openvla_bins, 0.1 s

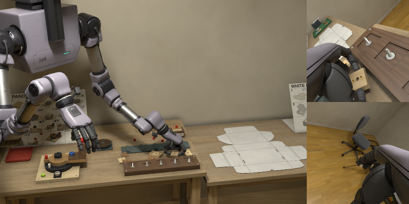R -239 139 1338, 3 92 38, 76 23 -61, 96, tips 15 -12 123, 26 105 124, 5 106 125, -16 106 122, -40 102 103. L 111 274 1993, 3 92 38, -99 -2 12, 22, tips 15 -21 108, 23 -71 110, 5 -44 64, -12 -41 57, -27 -38 53. Base. Camera 1879, -2 -92 -38

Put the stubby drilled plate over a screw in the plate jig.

128 128 128 128 128 128 255 128 128 128 128 128 128 128 128 128 128 128 128 128 128 128 127 119 123 129 141 134 18 128 128 128 128 128 128 128 128 128 128 128 128 128 128 128 128 128 128
